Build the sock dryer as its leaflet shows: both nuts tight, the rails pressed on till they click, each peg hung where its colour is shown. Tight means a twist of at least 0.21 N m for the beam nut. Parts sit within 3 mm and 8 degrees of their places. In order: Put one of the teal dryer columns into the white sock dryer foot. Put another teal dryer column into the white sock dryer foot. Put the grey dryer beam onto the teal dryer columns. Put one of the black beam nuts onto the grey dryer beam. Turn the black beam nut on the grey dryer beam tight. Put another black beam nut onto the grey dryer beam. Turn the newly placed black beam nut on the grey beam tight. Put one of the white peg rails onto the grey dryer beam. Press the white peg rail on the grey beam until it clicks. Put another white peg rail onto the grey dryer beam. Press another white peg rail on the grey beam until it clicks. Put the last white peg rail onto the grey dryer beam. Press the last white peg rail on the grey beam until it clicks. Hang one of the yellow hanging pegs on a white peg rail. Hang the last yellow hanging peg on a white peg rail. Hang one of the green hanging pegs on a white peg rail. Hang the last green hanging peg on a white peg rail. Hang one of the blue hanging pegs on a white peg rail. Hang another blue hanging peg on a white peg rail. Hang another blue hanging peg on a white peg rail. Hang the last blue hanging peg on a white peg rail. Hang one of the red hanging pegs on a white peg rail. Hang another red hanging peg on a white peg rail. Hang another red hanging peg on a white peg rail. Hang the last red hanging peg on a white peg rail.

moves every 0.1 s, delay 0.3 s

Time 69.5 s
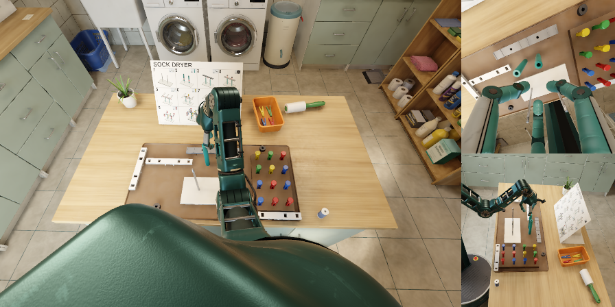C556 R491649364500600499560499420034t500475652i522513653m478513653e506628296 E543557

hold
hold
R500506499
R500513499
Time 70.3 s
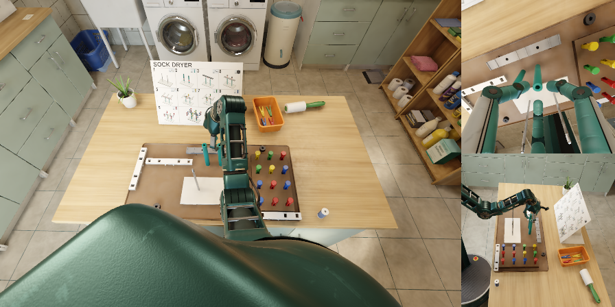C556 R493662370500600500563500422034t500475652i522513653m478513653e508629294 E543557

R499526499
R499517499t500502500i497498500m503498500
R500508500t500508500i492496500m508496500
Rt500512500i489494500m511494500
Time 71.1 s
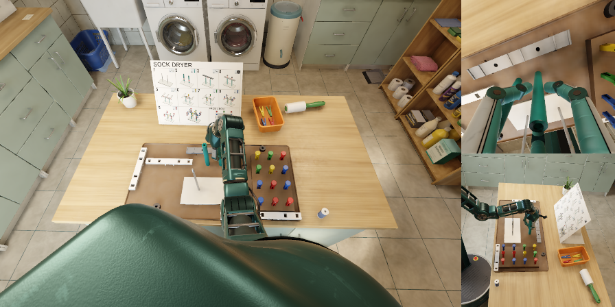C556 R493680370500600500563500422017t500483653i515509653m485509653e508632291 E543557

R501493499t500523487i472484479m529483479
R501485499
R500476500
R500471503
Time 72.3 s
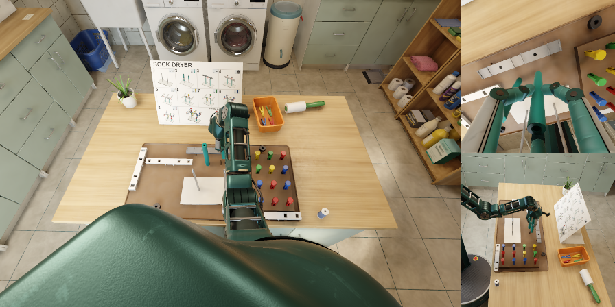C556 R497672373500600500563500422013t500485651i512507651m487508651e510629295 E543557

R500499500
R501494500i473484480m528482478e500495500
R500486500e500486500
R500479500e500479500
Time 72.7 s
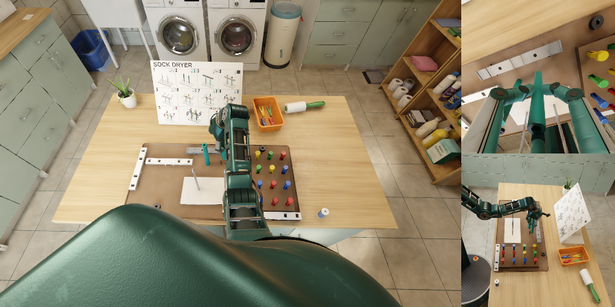C556 R497672373500600500563500422013t500485651i512507651m487508651e510629295 E543557

R500478500m528482478e500477500
R500481500m528482478e500480500
R500488500m528482478e500487500
Rm528482478
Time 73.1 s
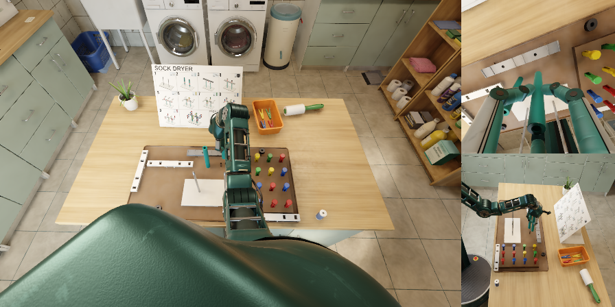C556 R497672373500600500563500422013t500485651i512507651m487508651e510629295 E543557

Rt500523486m528482478
Rm528482478
Rm528482478
Rm528482478
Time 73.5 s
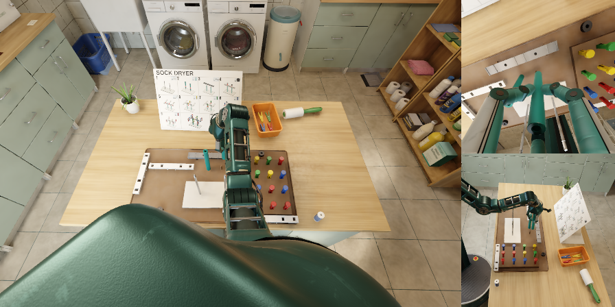C556 R497672373500600500563500422013t500485651i512507651m487508651e510629295 E543557

R500495500500501500500m528482478
R500488500500502500500i473484480m528482478
R500475497500505500500m528481478
R500459491500509500500i474484480m528481478
R498448484500511500500i474484480m528481478
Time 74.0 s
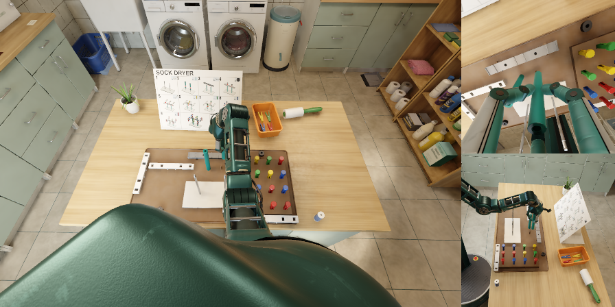C556 R497671373500600500562500421013t500485651i512507651m487508651e510628296 E543557

R497447477500509500500i474484480m528481478
R499455466499507500500i474484480m528481478
R503466453499506500500i474484480m528481478
R504478444499506500500i474484481m528481478
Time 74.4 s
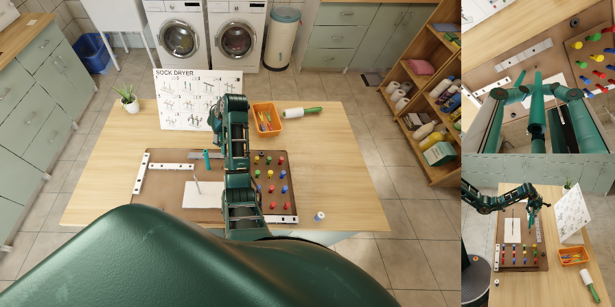C556 R496656370500600501553501415013t500485651i512507651m487508651e509628296 E543557

R504488440499506500500i474484481m528481478
R503496449498505500500i474484481m528481478
R502502466i474484481m528481478
R501505483i474484481m528481478
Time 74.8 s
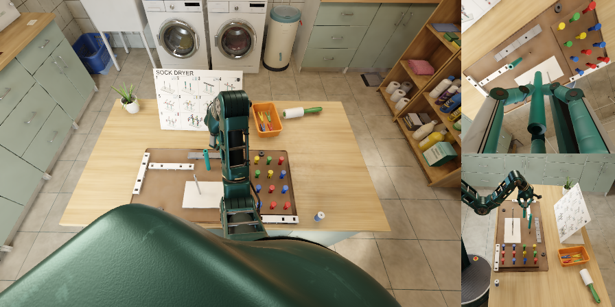C556 R497641352500600502545502411013t500485651i512507651m487508651e508632291 E543557

R501504494i474484481m528481478
Ri474484481m528481478
Ri474484481m528481478
Ri474484481m528481478
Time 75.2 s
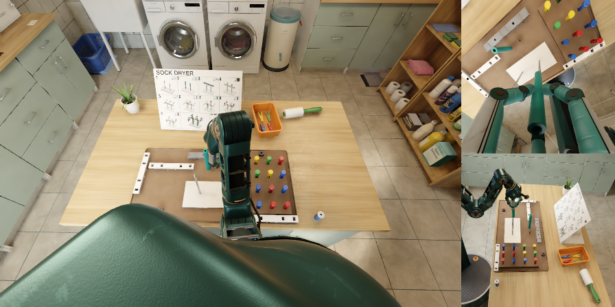C556 R498641337500600501541501409013t500485651i512507651m487508651e508637283 E543557

R501501500i474484481m528481478
R503503502499501501500i474484481m528481478
R504505503i474484481m528480478
R503506502i474484481m528480478
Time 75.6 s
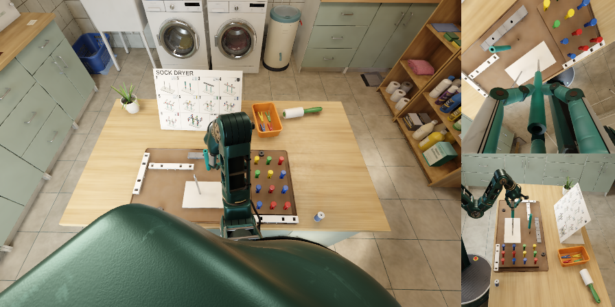C556 R498641337500600500541500409013t500485651i512507651m487508651e508637282 E543557

R501508500i474484481m527480478
R501511499i474484481m527480478
R501510498i474484481m527480478
R500505499i474484481m527480478
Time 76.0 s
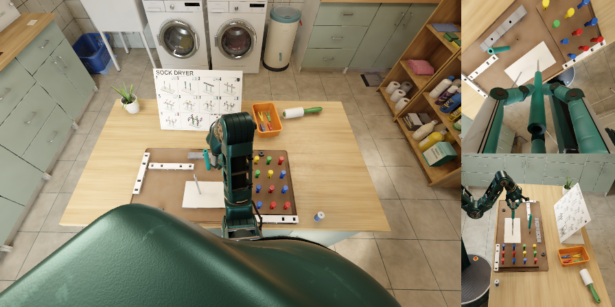C556 R499643337499600499540499408013t500485651i512507651m487508651e509638281 E543557

R500501500i474484481m527480478
Ri474484481m527480478
Ri474484481m527480478
R500504500i474484481m527480478
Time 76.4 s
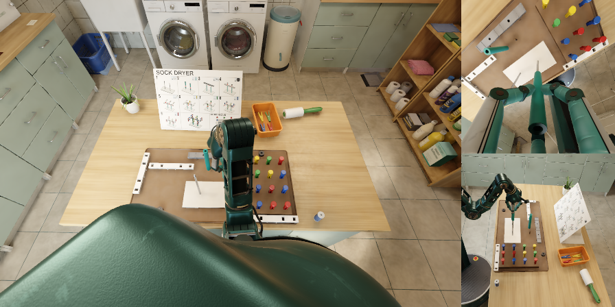C556 R499646337499600499540500408013t500485651i512507651m487508651e510639279 E543557

R500512499t499523486i474484481m527480478
R500526500t499523486i474484481m527480478
R500540502t499523486i474484481m527480478
R501550502t499523486i474484481m527480478
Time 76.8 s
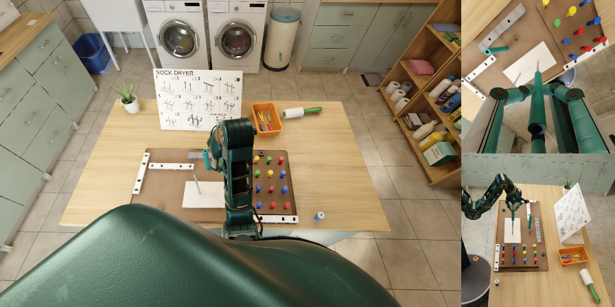C556 R499647337499600499540500408013t500485651i512507651m487508651e509639278 E543557

R502555501t499523486i475484481m527480478
R502555501t499523486i475484482m527480478
R501551502t499523486i475484482m527479478
R501541501t499523486i475484482m527479477
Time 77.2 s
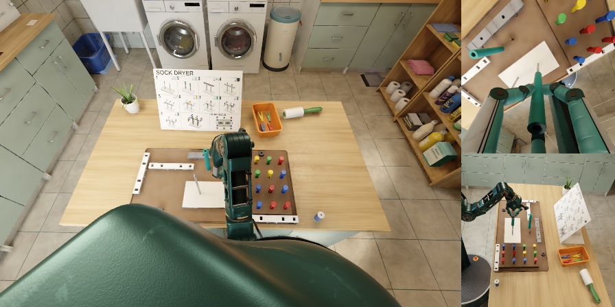C556 R499662338499600498540499408013t500485651i512507651m487508651e510643269 E543557

R501529501t499523486i475484482m528479477
R501517501t500512494i487492493m515488491
R501508501t500501500i500500501m501500500
R501498500t500499500i501500500m499500500
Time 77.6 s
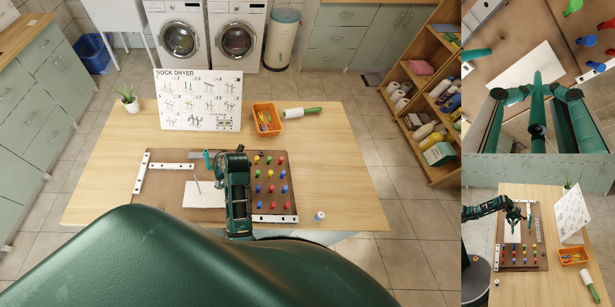C556 R499685338499600498540499408013t500485651i512507651m487508651e511646259 E543557

R500488500t500499499i501501499m499501499
R500475500500500501500t500499499i501501499m499500499
R500461500t500498499i502501499m499501499
R501454499t500493500i507504500m494503500
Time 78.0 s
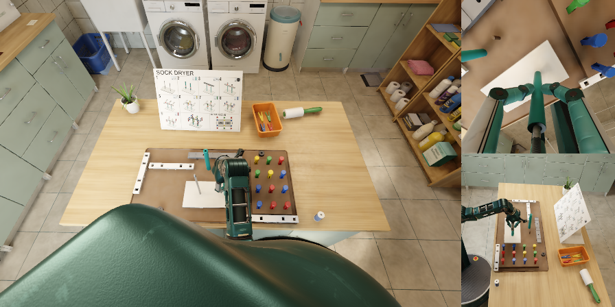C556 R499687337499600499540499408016t500483652i513508652m485509653e511646258 E543557

R502453498t500493501i507504501
R499457502500499500500
R494462508500497499500t500498501i503502501
R485471521499496499500
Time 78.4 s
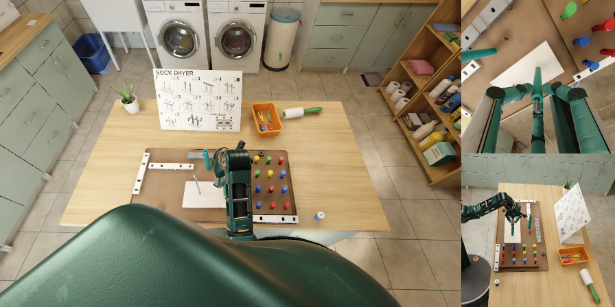C556 R499673337498600500540500408022t500480651i516509651m483510652e511645262 E543557

R474481537499496499500
R467493549500495500500
R464506552501495500500
R467519548501494500500
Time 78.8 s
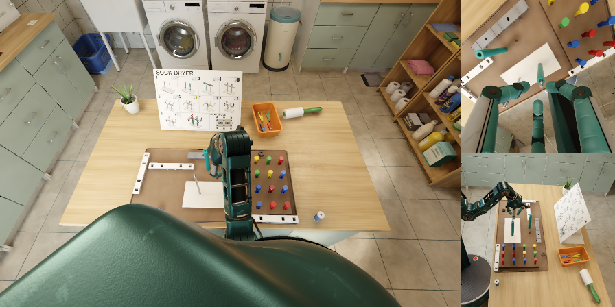C556 R497657341499600500543500410033t500475652i521512652m478513652e509641274 E543557

R473529541501493500500
R481531529501493500500
R491526516
R498516506502498500500
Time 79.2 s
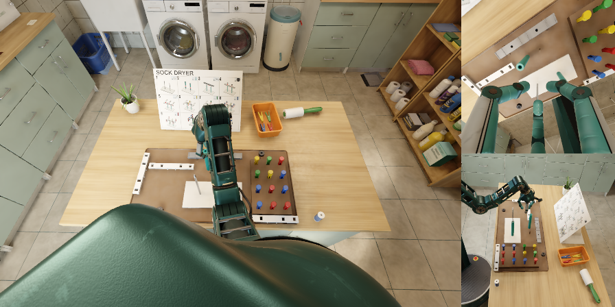C556 R483659361500600499550499413033t500475652i521512652m478513652e503632289 E543557

R500508501
hold
hold
hold
